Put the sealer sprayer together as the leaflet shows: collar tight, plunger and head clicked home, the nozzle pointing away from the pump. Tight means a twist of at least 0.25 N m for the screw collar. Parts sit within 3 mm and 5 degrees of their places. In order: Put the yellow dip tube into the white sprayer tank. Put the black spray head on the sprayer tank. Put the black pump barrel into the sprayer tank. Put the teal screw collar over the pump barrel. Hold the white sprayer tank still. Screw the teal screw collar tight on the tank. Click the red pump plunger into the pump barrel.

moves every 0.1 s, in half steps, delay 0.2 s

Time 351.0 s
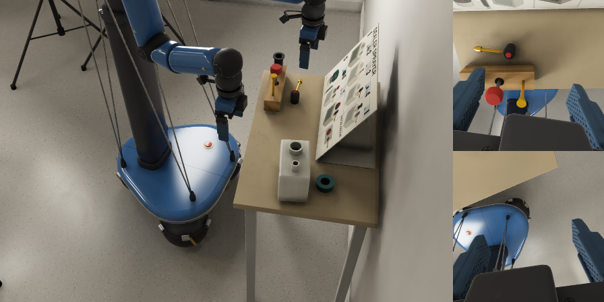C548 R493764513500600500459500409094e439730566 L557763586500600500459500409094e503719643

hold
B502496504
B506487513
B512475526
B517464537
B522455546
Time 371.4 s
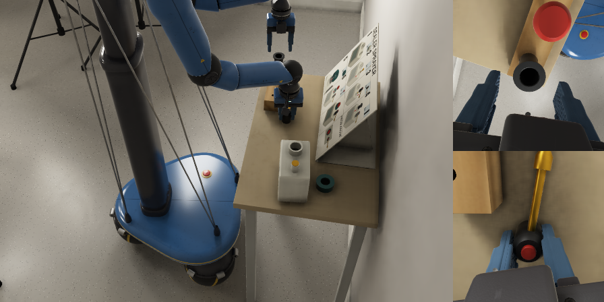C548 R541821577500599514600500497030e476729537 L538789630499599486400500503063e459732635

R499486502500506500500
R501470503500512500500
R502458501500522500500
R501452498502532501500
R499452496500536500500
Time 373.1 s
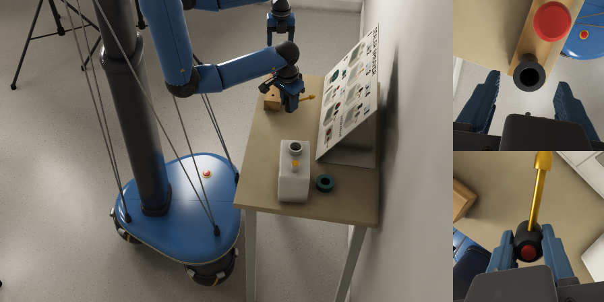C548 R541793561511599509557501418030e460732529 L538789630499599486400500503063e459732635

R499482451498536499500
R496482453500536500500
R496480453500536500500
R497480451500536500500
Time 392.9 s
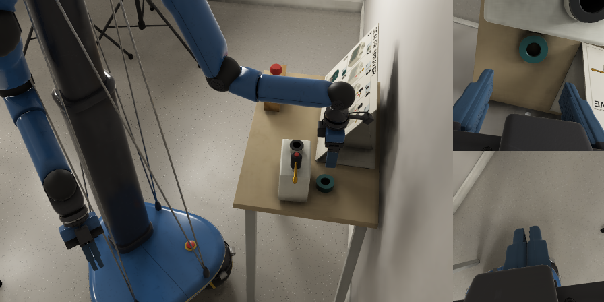C548 R407787418528582450413500451005e354715514 L565789502500600500512500599076e490727529

L498582506
L499564504501498498500
L501540503
L501520503
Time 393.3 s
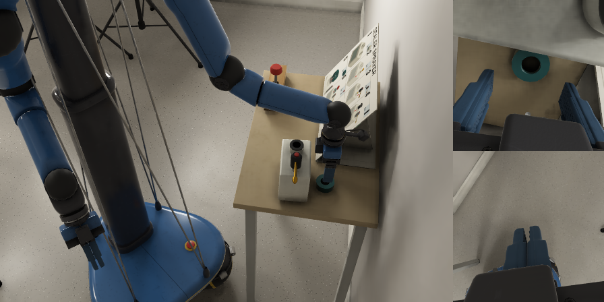C548 R407787418528582450413500451005e354715514 L565808504499600500511500599076e493725528

hold
hold
hold
hold
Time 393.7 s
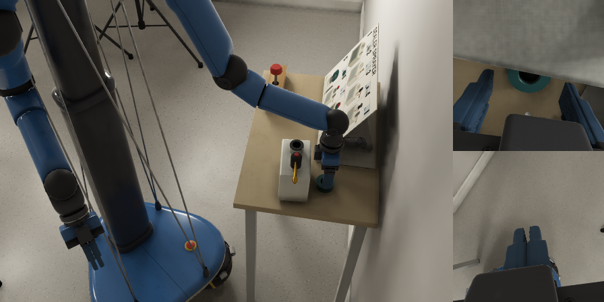C548 R407787418528582450413500451005e354715514 L565812504500600500511500599076e494725528

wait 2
L499500497
hold
L500500500
hold
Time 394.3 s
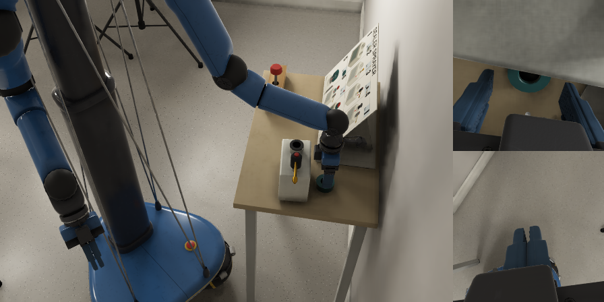C548 R407787418528582450413500451005e354715514 L565812504500600500511500599076e494725528

hold
L502512501
L502528501
L502538501
L502542501
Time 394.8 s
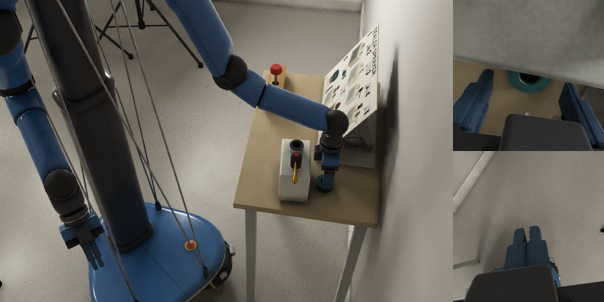C548 R407787418528582450413500451005e354715514 L565814504500600500511500599076e495724527

L503536503
L501528504
L499514502
hold
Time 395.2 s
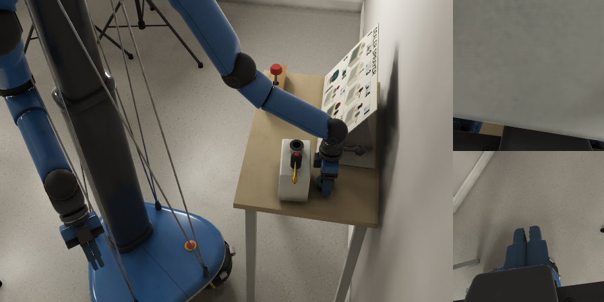C548 R407787418528582450413500451005e354715514 L566822504500600500511500599076e501721525

hold
L500500500500500500460
L500500500499500502460
L500498500500500500460
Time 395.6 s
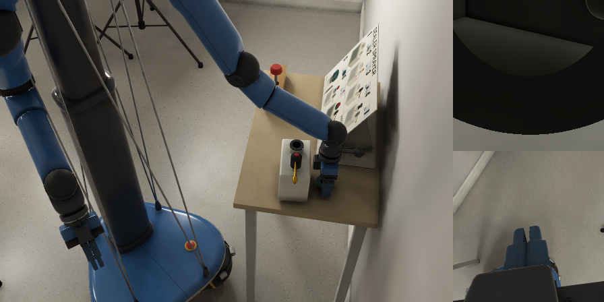C548 R407787418528582450413500451005e354715514 L565824504500600500511500599076e502721525

L500500500500500500500
hold
L500498500500500500460
L500498500500500500490
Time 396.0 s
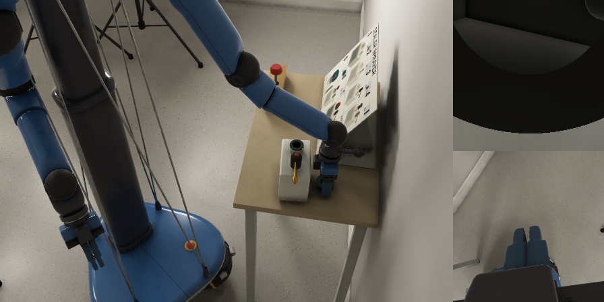C548 R407787418528582450413500451005e354715514 L565824504500600500511500599058e502721525

L500500500500500500490
L500500500500500500490
hold
hold
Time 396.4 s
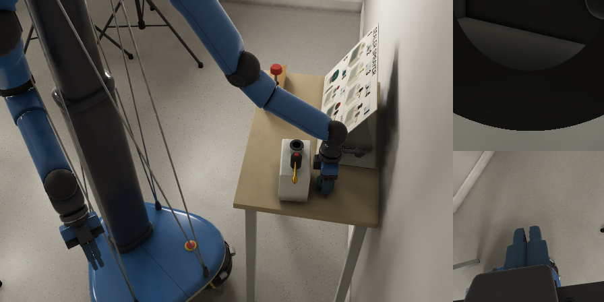C548 R407787418528582450413500451005e354715514 L565824504500600500511500599057e502721525

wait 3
R522498511498494499500 L500484500500494500500
R545498525498486499500 L500470500500486500500
R560498536497478497500 L498462499500480500500
R568498543495474496500 L498462499500474500500
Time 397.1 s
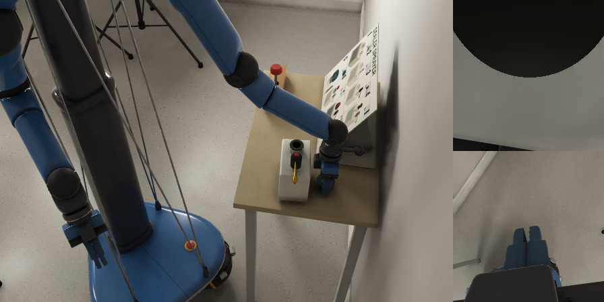C548 R412787421531581451415500447005e346715509 L566820504500600500505500600057e499722526

R579500548495472496500 L500460500500470500500
R589500549497470495500 L499456502500466500500
R594498553497468495500 L499456502500464500500
R595496558495466494500 L502454501499464502500
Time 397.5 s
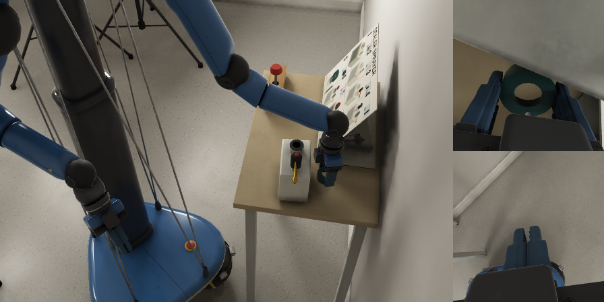C548 R429787431543578456428500430005e334717488 L565811504500600500483500598057e494725528

R593496557497466495500 L500452500499464502500
R594496555497468495500 L500450500500464500500
R593498557497468495500 L499450502500464500500
R591498558498466493500 L501452504499464502500
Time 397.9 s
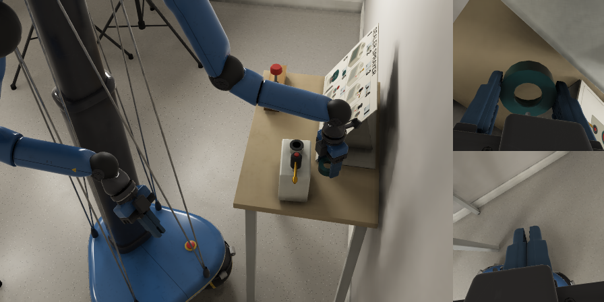C548 R450786443556575465448500415005e340723473 L565800504500600500456500590057e490726529

R591498558498466493500 L499454504499464502500
R593498557500466494500 L495452503502464501500
R593496557500466494500 L492454504502464501500
R593498559500468494500 L492456506500466500500
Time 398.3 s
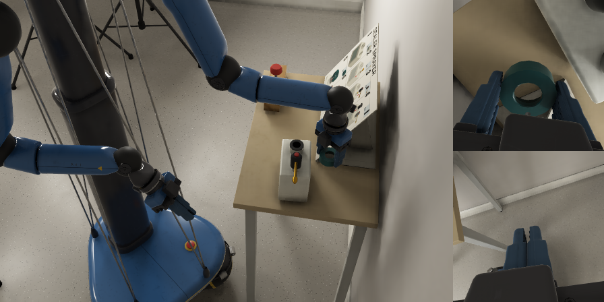C548 R470786456567572480471500404005e353728468 L565790505500600500433500574057e489727530

R594498559500468494500 L488458511500466500500
R594498559500466494500 L485460514499464502500
R591500558500466494500 L482466515499464502500
R587500557501466492500 L480472517500464500500
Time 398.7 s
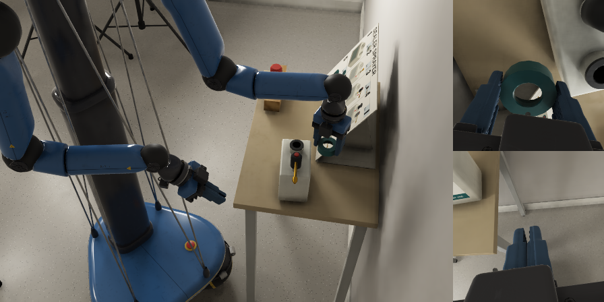C548 R494786471573568499498500400005e370732467 L562779508500600499413500550057e486728531

R587498557502466492500 L482488515500466500500
R589496558502468494500 L491508510500468500500
R587494555502468494500 L496520505500474500500
R583494549502470494500 L499522502499480502500
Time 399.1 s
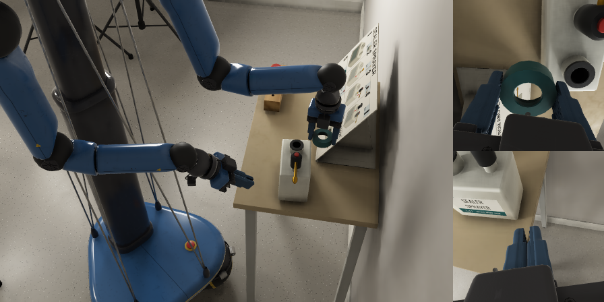C548 R511785482575565515520500402005e389732468 L559777510500600499404500529057e482729532

R568496538502476494500 L500516500500488500500
R548498528501482496500
R525498514501490498500
R508498502
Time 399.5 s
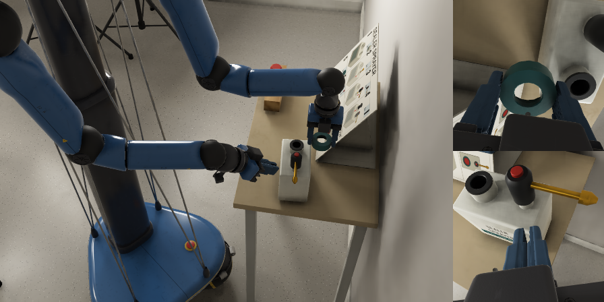C548 R527785492573562531539500408005e406728470 L559781510500600500402500519057e482729533

hold
hold
hold
hold
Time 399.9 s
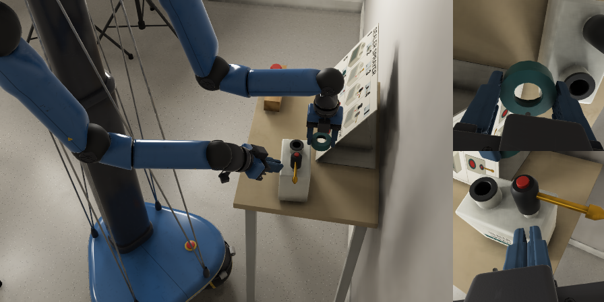C548 R527785492573561531539500408005e407728470 L559781510500600500402500519057e482729533

L479500506
L456500513
L440500519
R499500502 L433500519
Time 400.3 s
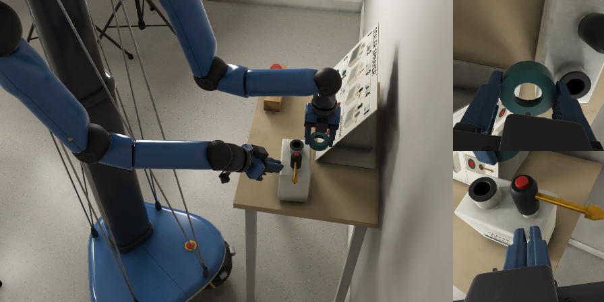C548 R527785492573561531539500408005e407728470 L553781512500600500402501519057e477730534

R509506505 L447506515
R520514509 L468512509501500503500
R526520510 L486516504
R527520508 L493518502
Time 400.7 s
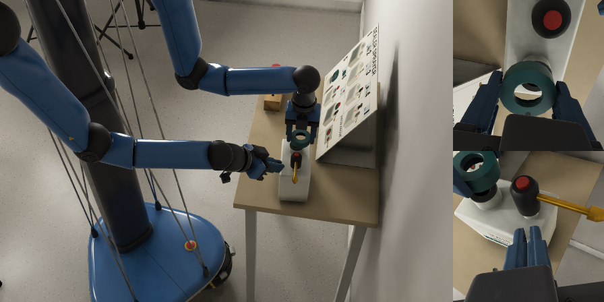C548 R530787494573561531539500408005e410727470 L542782515500600500402500519057e467732537

R518518504 L497518501
R506514502 L498516499
R498512499 L498516499
R496512499 L498514499500506500500
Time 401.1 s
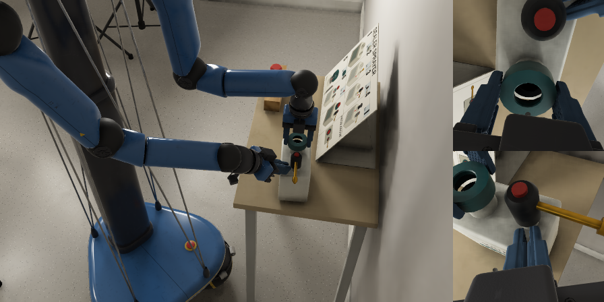C548 R533791495573561531539500408005e416724471 L542786515499600500402499519057e466732537

R498510499 L500508500498540499500
L500506500500576500500
L500506500500590500500
L500506500500594500500
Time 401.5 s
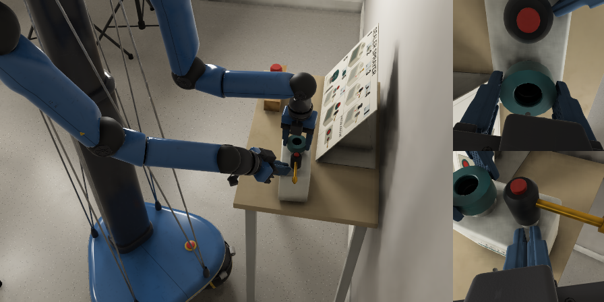C548 R533791495573560531539500408005e417724471 L542788515500600500412500547057e466732537

L500506500500594500500
L500506500500594500500
L499506502500594500500
L499506502500588500514
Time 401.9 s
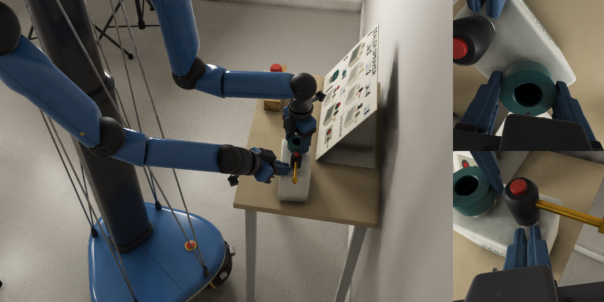C548 R533791495573560531539500408005e417724471 L542788515500600500472500596057e466732537

L499506502500554500510
L499506502500520500500
hold
hold
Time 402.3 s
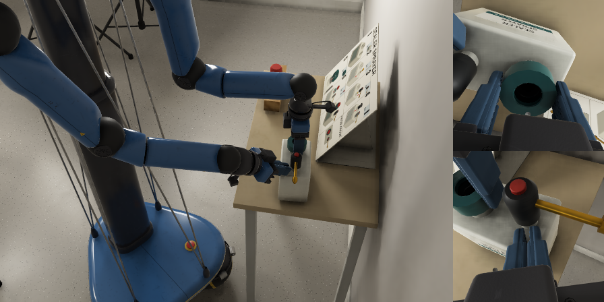C548 R533791494573560531539500408005e417724471 L542788515500600500505500600067e465732537

hold
L501498498500492500500
L501498498500456500500
L502500501500416500500
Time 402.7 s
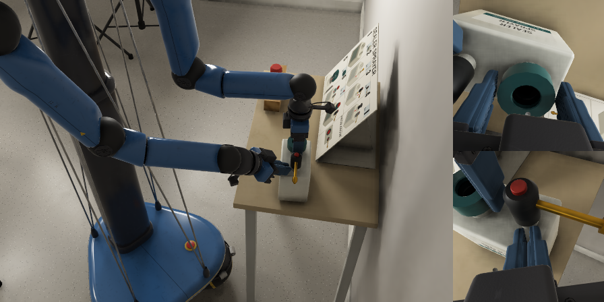C548 R533791495573560531539500408005e417724471 L542789515500600500503500600067e465732537

L502500501500400500500
L502500501500398500500
L502500501500396500500
L502500501500396500500
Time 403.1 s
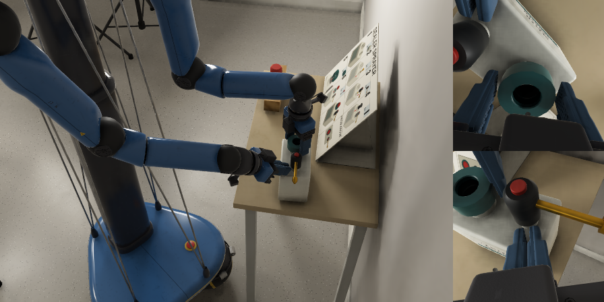C548 R533791495573560531539500408005e417724471 L542788515500600500430500572067e465732537

L503500499499396502500
L503500499499396502500
L500500500500396500500
L500500500500396500500
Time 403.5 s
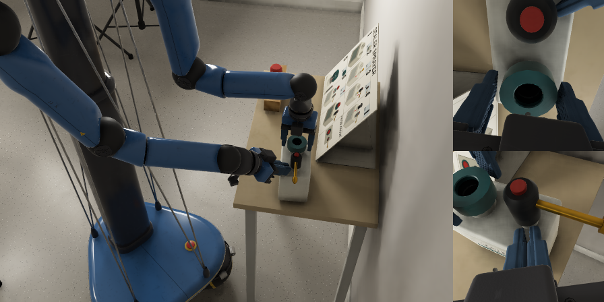C548 R533791495573560531539500408005e417724471 L542788515500600500400500510067e466732537

L503500499500396500500
L503500499500396500500
L500502500500396500500
L500502500500396500500
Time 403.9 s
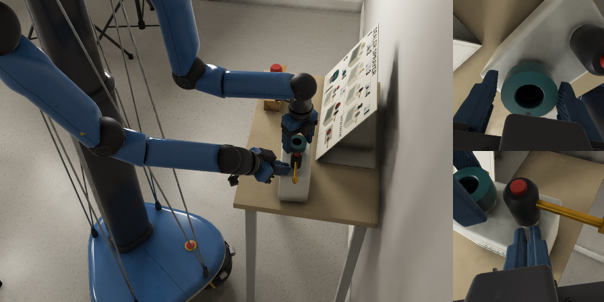C548 R533791495573560531539500408005e417724471 L542788515500600500430500428067e465732537

L500500500499396502500
L501500498499398502500
L503500499500398500500
L502500501500396500500
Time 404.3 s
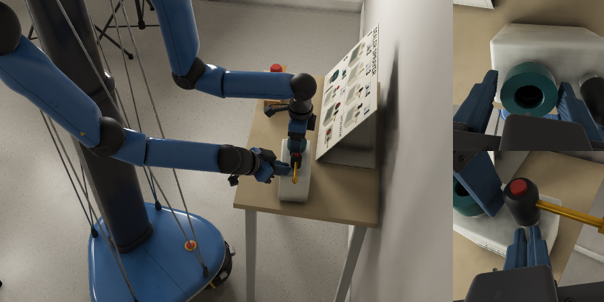C548 R533791495573560531539500408005e417724471 L542788515500600500492500400067e466732537

L500500500500396500500
L500500500500396500500
L500502500500396500500
L500502500500396500500
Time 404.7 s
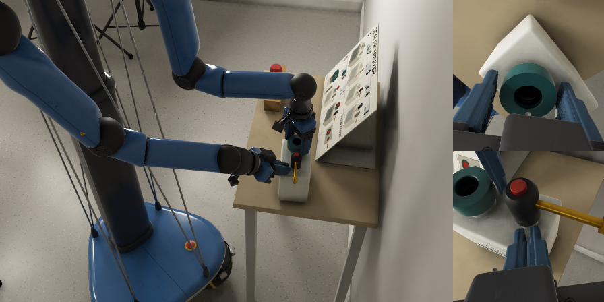C548 R533791495573560531539500408005e417724471 L542788515500600500566500425067e465732537

L500500500500396500500
L500500500500398500500
L502500501500398500500
L502500501500396500500
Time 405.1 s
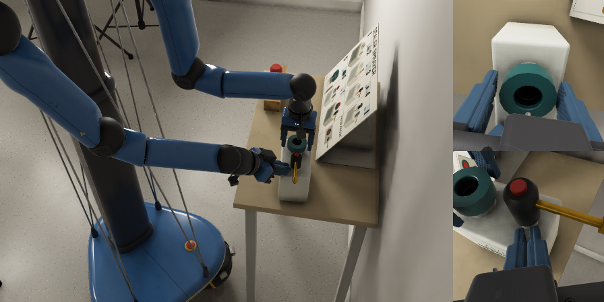C548 R533791495573560531539500408005e417724471 L542789515500600500600500494067e465732537

L502500501500396500500
L501500498500404500500
L501500498500440500500
L500500500500480500500
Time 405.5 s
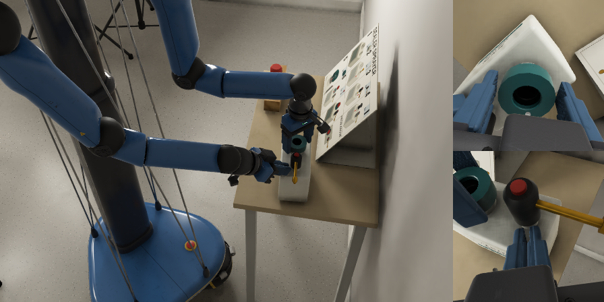C548 R533791495573560531539500408005e417724471 L542788515500600500572500569067e465732537

hold
L502500501500500500460
L503500499500500500460
L503500499500500500460
hold
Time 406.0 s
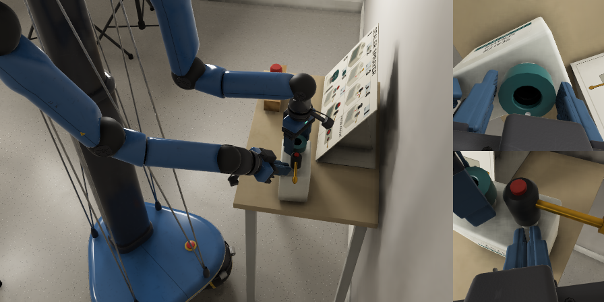C548 R533791495573560531539500408005e417724471 L542788515500600500569500572067e465732537

L502502501500500500460
L502502501500500500490
L500502500500500500490
L500502500500500500490
hold
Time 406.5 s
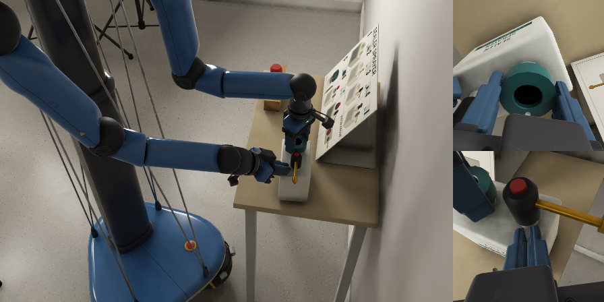C548 R533791495573560531539500408005e417724471 L542788515500600500569500572057e465732537

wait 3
R496514501 L502504501499516502500
R496518501 L502506501499538502500
L502506501500568500500
L502506501500596500500
L502506501499608502500
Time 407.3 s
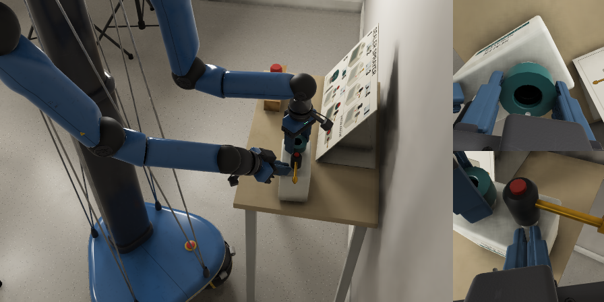C548 R533791495574560531539500408005e417724471 L542788515500600500587500549057e466732537

L502506501500610500500
L502506501500610500500
L502506501500610500500
L502506501500610500500
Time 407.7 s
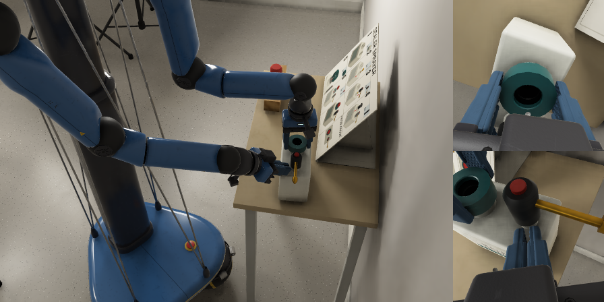C548 R533791495574560531539500408005e417724471 L542789515500600500595500470057e466732537

L502506501500610500500
L502504501500610500500
L502504501500612500500
L502504501500612500500
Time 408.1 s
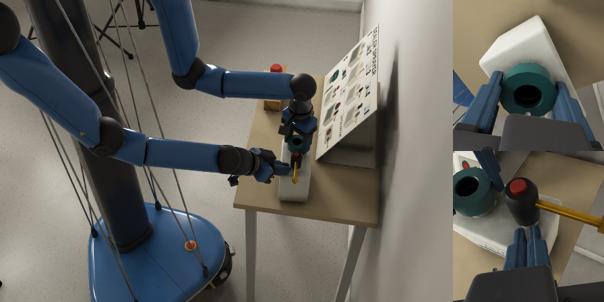C548 R533791495574560531539500408005e417724471 L542789515500600500551500414057e466732537

L502504501500610500500
L502504501500610500500
L502504501500610500500
L502504501500610500500
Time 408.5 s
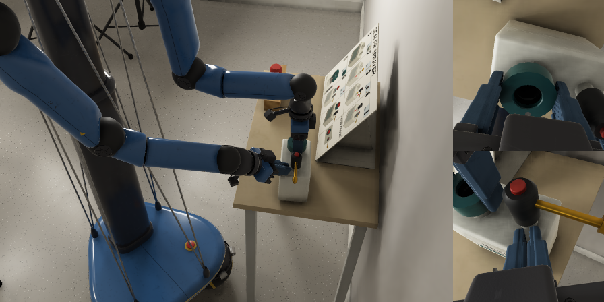C548 R533791495574560531539500408005e417724471 L542789515500600500470500405057e466732537

L502504501500610500500
L502502501500610500500
L501502503500610500500
L501502503500610500500
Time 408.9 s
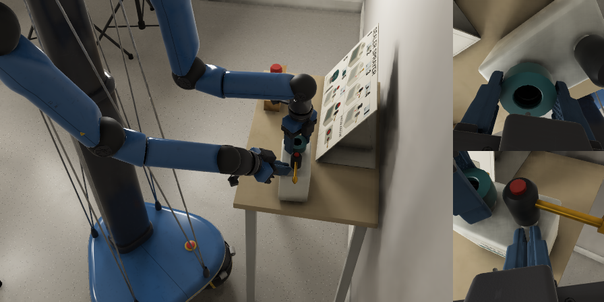C548 R533791495574560531539500408005e417724471 L542789515500600500405500467057e466732537

L501502503500610500500
L502502501500608500500
L502502501500608500500
L502502501500610500500
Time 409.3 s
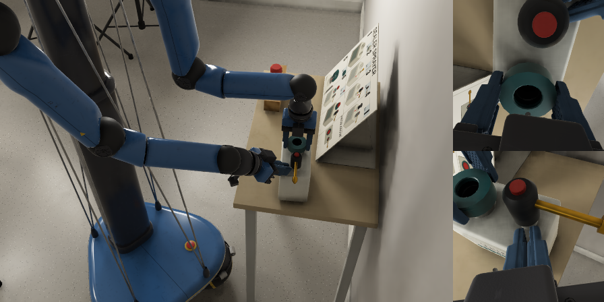C548 R533791494574560531539500408005e417724471 L542789515500600500408500539057e465732537

L502502501500610500500
L502502501500608500500
L502502501500600500514
L502502501500564500511
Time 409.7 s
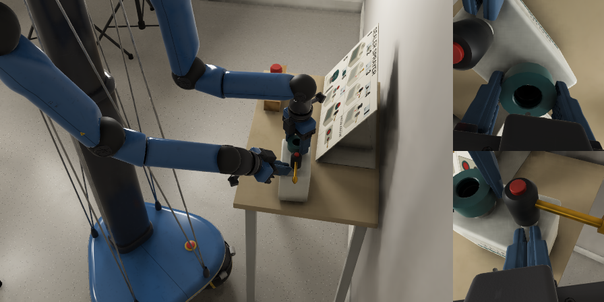C548 R533791495574560531539500408005e417724471 L542789515500600500467500594057e465732537

hold
hold
hold
hold
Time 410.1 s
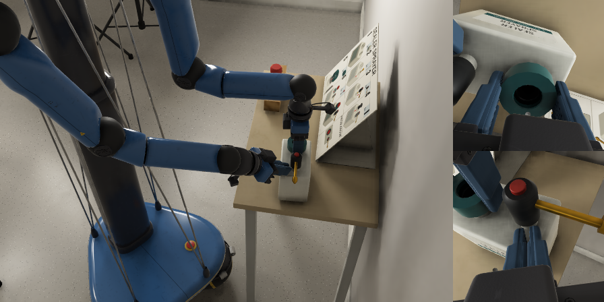C548 R533791495574560531539500408005e417724471 L542789515500600500505500600067e465732537

L502500501500494500500
L502500501500456500500
L503500499500416500500
L503502499500400500500
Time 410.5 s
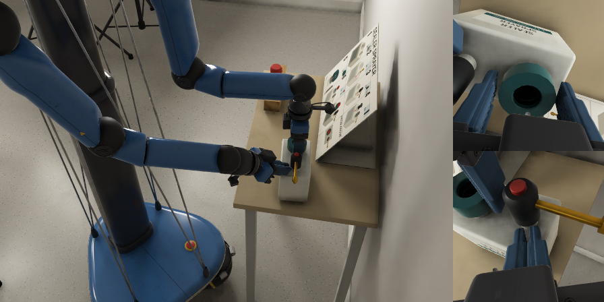C548 R533791495574560531539500408005e417724471 L542789515500600500498500600068e465732537

L503502499499398502500
L502502501499396502500
L502500501500396500500
L500500500500396500500
